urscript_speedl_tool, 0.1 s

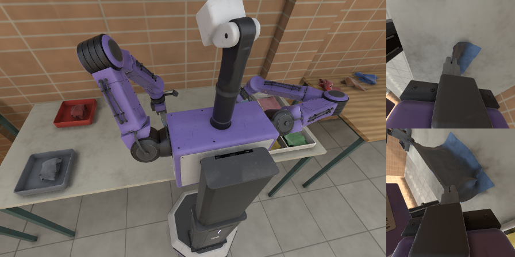R 189 683 729, -71 67 -19, 36 58 73, 2. L -130 699 662, 16 99 -7, -20 10 97, 2. Base. Camera 1667, 2 76 65, 100 -3 0

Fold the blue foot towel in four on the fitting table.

speedl(in_tool([0.146, 0.010, -0.083, 0.06, 0.18, -0.63]), a=5) # right
rq_move(255) # right
speedl(in_tool([-0.018, 0.094, -0.139, -0.14, 0.02, 0.02]), a=5) # left
rq_move(250) # left
set_base([0.000, 0.000, 0.00])
